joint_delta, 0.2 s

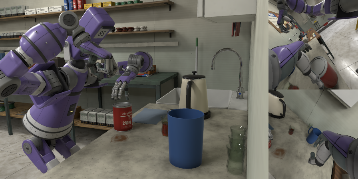R joints 152 75 -74 118 -80 93 -148, 420 -271 284, 0 1 -100, 97 25 0, 11, tips 17 28 106, 17 66 108, 6 43 74, -10 40 66. L joints 127 49 -81 130 109 -47 -10, 353 -20 146, 0 -24 -97, 0 97 -24, 96, tips 15 24 117, 21 -116 118, 4 -117 119, -13 -117 116. Torso joints 359. Camera 888 -1010 415, -42 89 -20, 91 42 -4

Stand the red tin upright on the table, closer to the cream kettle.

R501500501499501501500501t500500500i501500500m500500499r500500500 L474506460513452535493500t500496502i500503501m500502502r500502502 T499
